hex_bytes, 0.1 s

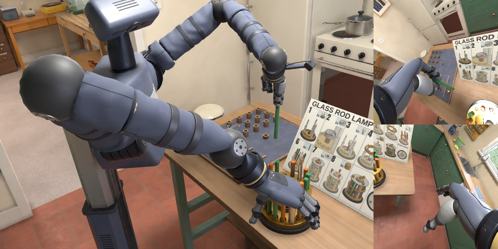R 142 552 540, 0 100 0, 100 0 -3, 96, tips 15 -12 123, 21 106 124, 4 106 125, -13 107 122, -28 104 102. L 249 542 1051, 0 100 3, -23 3 -97, 4, tips 14 -35 124, 24 -54 126, 6 -55 125, -10 -43 56, -22 -42 51. Base. Camera 892, -5 49 87, 99 11 0

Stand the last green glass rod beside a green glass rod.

8008008008008008000008008008008008008008008008008008008008008008008458E08028057FD7E3FFF800800800800800800800800800800800800800800800800800800
